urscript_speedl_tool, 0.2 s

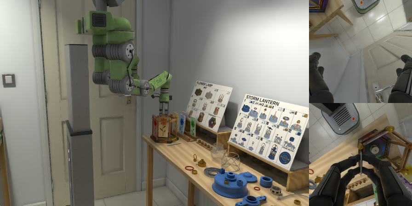R 69 431 1716, -2 100 -3, 11 3 99, 0, tips 19 -4 146, 18 8 146, -18 7 146, -18 -5 146. L -165 337 2099, 0 100 0, -99 0 15, 126, tips 18 96 131, 18 -96 133, -18 -97 133, -18 96 132. Base. Camera 1431, 0 20 98, 100 -2 0

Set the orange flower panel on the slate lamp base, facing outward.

speedl(in_tool([-0.002, -0.001, 0.024, -0.04, 0.00, -0.04]), a=5) # right
rq_move(255) # right
set_thumb([0.000, 0.000, 0.000]) # right
set_index([0.000, 0.000, 0.000]) # right
set_middle([0.000, 0.000, 0.000]) # right
set_ring([0.000, 0.000, 0.000]) # right
speedl(in_tool([0.000, 0.000, 0.000, 0.00, 0.00, 0.00]), a=5) # left
rq_move(0) # left
set_thumb([0.000, 0.000, 0.000]) # left
set_index([0.000, 0.000, 0.000]) # left
set_middle([0.000, 0.000, 0.000]) # left
set_ring([0.000, 0.000, 0.000]) # left
set_base([0.000, 0.000, 0.00])
